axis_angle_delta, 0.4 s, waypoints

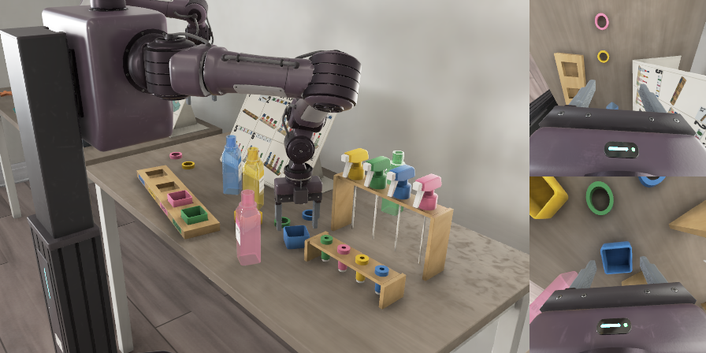R 378 -248 55, 0 0 -100, 86 -51 0, 80. L 477 346 237, 0 0 -100, 98 -17 0, 80. Base. Camera -390 -1094 679, 57 72 -40, 79 -62 0

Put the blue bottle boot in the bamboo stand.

right position: -0.1 -0.2 -2.2; rotation: -0.19 -0.26 -0.95 0.4
left position: 0.0 0.0 0.0; rotation: -0.08 0.18 -0.98 0.7
base: 0.0 0.0 0.0
